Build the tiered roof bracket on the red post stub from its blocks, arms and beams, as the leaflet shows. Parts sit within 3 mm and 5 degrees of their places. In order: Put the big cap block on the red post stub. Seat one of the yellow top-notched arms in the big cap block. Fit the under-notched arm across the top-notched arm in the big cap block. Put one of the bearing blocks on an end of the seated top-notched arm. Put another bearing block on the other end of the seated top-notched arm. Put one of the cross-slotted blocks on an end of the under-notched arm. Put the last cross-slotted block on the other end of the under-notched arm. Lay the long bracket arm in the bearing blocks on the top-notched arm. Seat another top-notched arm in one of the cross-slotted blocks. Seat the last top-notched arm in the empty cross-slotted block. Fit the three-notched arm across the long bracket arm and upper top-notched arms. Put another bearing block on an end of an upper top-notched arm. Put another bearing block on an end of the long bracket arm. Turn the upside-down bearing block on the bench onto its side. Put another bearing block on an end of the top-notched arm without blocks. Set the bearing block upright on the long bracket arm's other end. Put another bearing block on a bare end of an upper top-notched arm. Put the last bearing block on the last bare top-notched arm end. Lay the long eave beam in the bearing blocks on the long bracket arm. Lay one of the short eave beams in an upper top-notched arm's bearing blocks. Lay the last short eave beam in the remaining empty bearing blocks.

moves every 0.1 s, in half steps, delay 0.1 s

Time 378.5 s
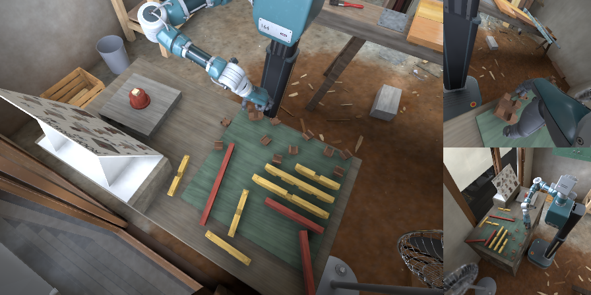C562 R532695398500600500600500509079t515499624i524594626m506594625r490540566l479539560e443627435

hold
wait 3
R504500500
hold
hold
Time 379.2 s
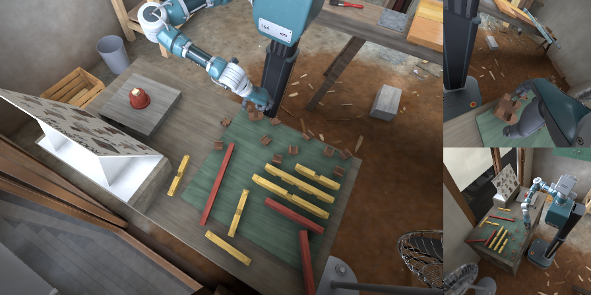C562 R532695398500600500600500509079t515499624i524594626m506594625r490540566l479539560e443627435

R504502501
R507520503
R510542502
R507550503
R505542504
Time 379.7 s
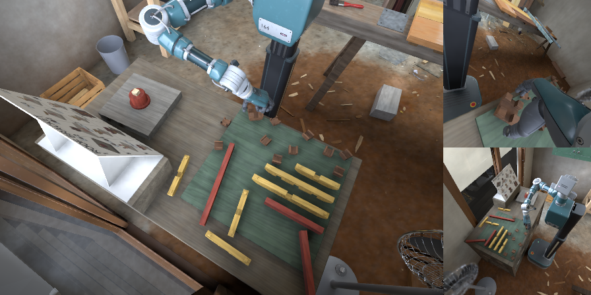C562 R534702399500600500600500509079t515499624i524594626m506594625r490540566l479539560e444631435

R503524503
hold
R502502501
hold
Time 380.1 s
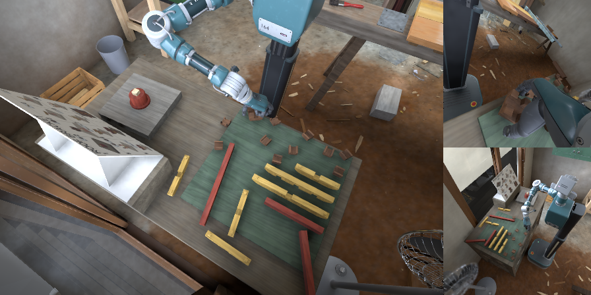C562 R533705399500600500600500509079t515499624i524594626m506594625r490540566l479539560e444633435

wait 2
Rt500506500i500495500m500494500
Rt500512500i500490500m500489500
Rt500512500i500489500m501488500
Rt500512500i500489500m501488500
Rt500502500i500499500m500499500
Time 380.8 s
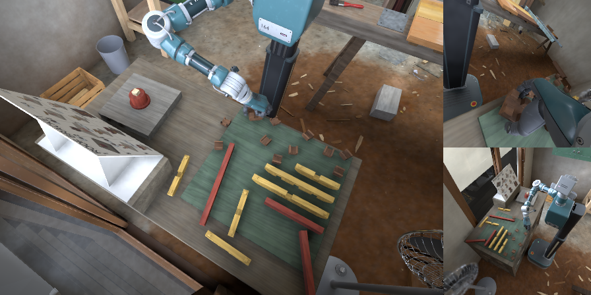C562 R533705399500600500600500509057t515510624i524583626m506582625r490540566l479539560e444633435

Rt500506500i500499500m500498499r500500499l500500499
Rt501513499i499496500m499495499r500500497l500500497
Rt501515498i499494499m500493498l501500497
R504484501t501516498i499491499m500490498r500500497
R502456501r500500497l501501497e494470500
